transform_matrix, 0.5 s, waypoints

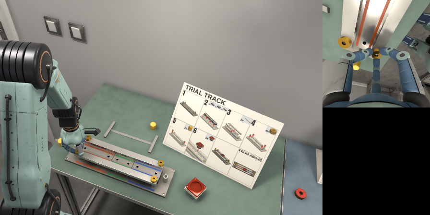R 324 114 73, 1 0 -100, -99 12 -1, 19, tips 0 -17 146, 16 8 146, -15 9 146. Base. Camera -194 -376 1011, 67 20 -71, 34 -94 6
matrix: -0.117 -0.993 0.006 0.324 -0.993 0.117 -0.005 0.114 0.004 -0.007 -1.000 0.073; gripper: 0.019; thumb: 0.000 -0.017 0.146; index: 0.016 0.008 0.146; middle: -0.015 0.009 0.146
base: 0.000 0.000 0.000

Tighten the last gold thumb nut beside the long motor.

matrix: -0.895 -0.447 0.005 0.324 -0.447 0.894 -0.004 0.114 -0.002 -0.006 -1.000 0.073; gripper: 0.004; thumb: 0.000 -0.010 0.143; index: 0.007 0.005 0.143; middle: -0.007 0.002 0.142
